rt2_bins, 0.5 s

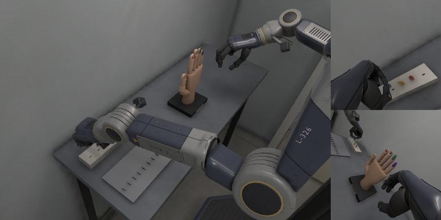R 386 -185 167, 24 14 -96, 78 56 28, 30, tips 15 24 124, 24 69 125, 6 69 125, -10 40 66, -21 39 59. L 545 301 56, 9 -5 -99, -99 -7 -8, 0, tips 18 -37 106, 19 -51 108, 7 -44 67, -10 -41 60, -21 -40 54. Base. Camera 153 576 650, 38 -61 -69, -80 -59 9

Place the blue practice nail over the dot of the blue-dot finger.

0 128 128 128 128 128 128 175 128 128 128 128 128 128 128 128 128 128 128 128 128 128 128 121 110 159 128 127 126 255 128 128 128 128 128 128 128 128 128 128 128 128 128 128 128 128 128 128
